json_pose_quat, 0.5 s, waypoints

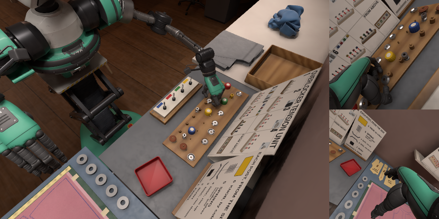R 451 -281 1122, 0 0 -100, 100 0 0, 96, tips 15 -12 123, 21 106 124, 4 106 125, -13 107 122, -28 104 102. L 584 316 809, 1 -1 -100, -94 35 -1, 23, tips 16 -20 106, 17 -74 107, 6 -44 74, -10 -40 66, -21 -39 60. Base. Camera 793 -237 1525, -39 43 -81, 76 65 -3
{"right": {"position": [0.451, -0.281, 1.122], "rotation": [0.000, -0.707, -0.707, 0.000], "gripper": 0.096, "thumb": [0.015, -0.012, 0.123], "index": [0.021, 0.106, 0.124], "middle": [0.004, 0.106, 0.125], "ring": [-0.013, 0.107, 0.122], "little": [-0.028, 0.104, 0.102]}, "left": {"position": [0.584, 0.316, 0.809], "rotation": [0.002, -0.571, 0.821, -0.004], "gripper": 0.023, "thumb": [0.016, -0.020, 0.106], "index": [0.017, -0.074, 0.107], "middle": [0.006, -0.044, 0.074], "ring": [-0.010, -0.040, 0.066], "little": [-0.021, -0.039, 0.060]}, "base": [0.000, 0.000, 0.000]}

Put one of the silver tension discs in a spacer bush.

{"right": {"position": [0.452, -0.281, 1.122]}, "left": {"position": [0.585, 0.316, 0.805], "gripper": 0.024, "thumb": [0.016, -0.020, 0.107], "index": [0.016, -0.073, 0.108], "little": [-0.021, -0.039, 0.059]}}
